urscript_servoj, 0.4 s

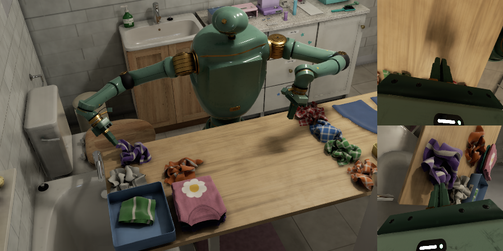R joints 138 121 -113 75 148 -110 -139, 285 -643 80, 49 46 -74, 54 50 68, 2. L joints 92 53 -73 124 122 -102 11, 445 164 138, 9 -26 -96, -100 0 -9, 4. Torso joints 237. Base. Camera 1736 -585 1243, -77 16 -62, 26 96 -7
servoj([2.4170, 2.1180, -1.9686, 1.3114, 2.5916, -1.9227, -2.4270]) # right
rq_move(251) # right
servoj([1.6048, 0.9285, -1.2716, 2.1724, 2.1292, -1.7865, 0.2000]) # left
rq_move(246) # left
set_torso([0.237])
set_base([0.000, 0.000, 0.0000])

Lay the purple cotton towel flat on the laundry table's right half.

servoj([2.3564, 2.1201, -1.8817, 1.3926, 2.5932, -1.9159, -2.3347]) # right
rq_move(247) # right
rq_move(239) # left
set_base([0.000, 0.000, 0.0001])
